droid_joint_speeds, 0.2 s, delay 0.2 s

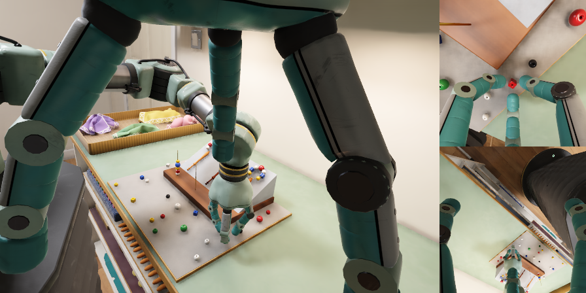R joints 120 42 -78 122 -99 129 96, 330 -171 360, 0 0 -100, -57 82 0, 142, tips 0 -82 147, 71 41 147, -71 41 147. L joints 84 34 -99 104 -127 95 44, 476 145 33, 0 0 -100, 100 2 0, 22, tips 0 19 147, 17 -9 147, -17 -9 147. Torso joints 330. Base. Camera 299 -282 448, 29 87 -41, 95 -29 7

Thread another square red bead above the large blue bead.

[0.00, 0.00, 0.00, 0.00, 0.00, 0.00, 0.00, 0.00, 0.000, 0.000, 0.000, 0.000, 0.000, 0.000, 0.000, 0.000, 0.000, -0.04, -0.01, -0.01, -0.01, -0.03, -0.03, 0.02, 0.85, 0.000, 0.000, 0.000, 0.000, 0.000, 0.000, 0.000, 0.000, 0.000, 0.000, 0.000, 0.000, 0.00]
